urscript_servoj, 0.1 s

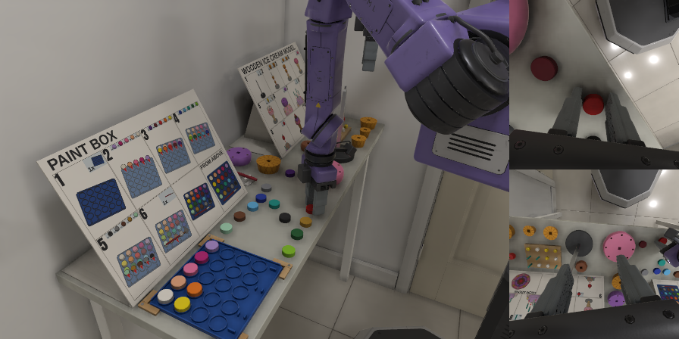R joints 137 43 63 122 -29 -96 67, 384 -127 1089, 0 0 -100, -50 87 0, 60. L joints 130 -12 17 125 119 7 -43, 341 130 798, 0 0 -100, -87 50 0, 34. Torso joints 764. Base. Camera -70 778 1335, 60 -63 -50, -73 -69 0
servoj([2.3958, 0.7573, 1.0940, 2.1342, -0.5042, -1.6730, 1.1681]) # right
rq_move(93) # right
servoj([2.2619, -0.2131, 0.2946, 2.1876, 2.0800, 0.1280, -0.7512]) # left
rq_move(163) # left
set_torso([0.764])
set_base([0.000, 0.000, 0.0000])

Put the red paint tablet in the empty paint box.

servoj([2.2611, -0.2125, 0.2948, 2.1867, 2.0798, 0.1294, -0.7520]) # left
rq_move(177) # left
set_base([0.000, 0.000, -0.0001])
